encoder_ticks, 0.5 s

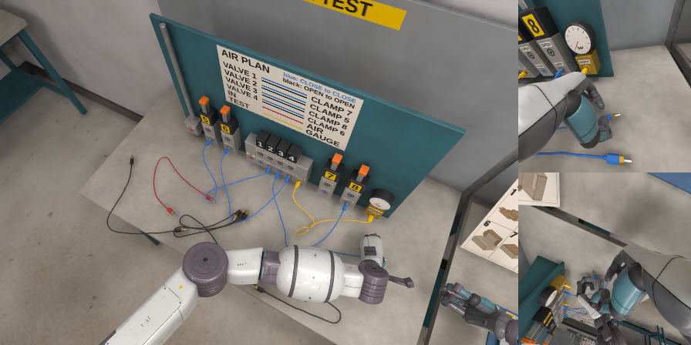R joints 90 55 -47 60 117 -87 99, 848 -441 951, 19 98 -3, 0 -3 -100, 8, tips 24 38 133, 26 79 136, 9 54 93. L joints 107 -3 -89 65 35 -78 110, 884 -264 816, 16 -26 -95, -87 -49 -2, 8, tips 24 -38 133, 26 -79 135, 8 -54 93. Torso joints 378. Base. Camera 469 -84 1949, 40 25 -88, 49 -87 -3
3074,2678,1518,2727,3381,1055,3173,8,24,38,133,26,79,136,9,54,93,3267,2013,1031,2789,2451,1165,3305,8,24,-38,133,26,-79,135,8,-54,93,378,0,0,2048

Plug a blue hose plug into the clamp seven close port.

3074,2678,1518,2726,3381,1054,3172,9,23,37,133,27,79,136,9,54,92,3253,2004,1027,2769,2433,1177,3312,8,24,-38,133,26,-79,135,8,-54,93,378,0,0,2048
